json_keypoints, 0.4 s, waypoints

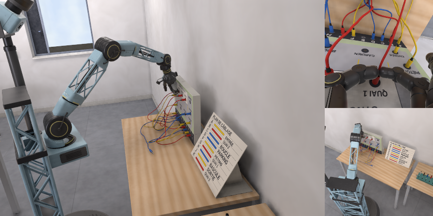R 909 134 264, 30 5 -95, 18 98 10, 0, tips 0 -13 156, 30 104 171, 0 10 158, -30 105 171. Base. Camera -83 -1439 888, 45 81 -37, 86 -51 -7
{"arm": {"points": [872.5, 128.8, 378.1, 906.8, 124.6, 262.8, 910.3, 144.2, 264.9], "thumb": [0.0, -12.5, 156.2], "index": [30.3, 104.3, 171.0], "middle": [0.0, 9.5, 157.8], "ring": [-30.3, 105.0, 171.0]}, "base": [0.0, 0.0, 0.000]}

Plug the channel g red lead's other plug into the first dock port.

{"arm": {"points": [885.3, 123.8, 378.1, 919.4, 114.4, 262.4, 924.8, 144.5, 265.6], "thumb": [0.0, -17.8, 158.0], "index": [30.3, 124.7, 157.2], "middle": [0.0, 16.6, 160.5], "ring": [-30.3, 123.6, 157.5]}, "base": [0.1, 0.0, 0.000]}
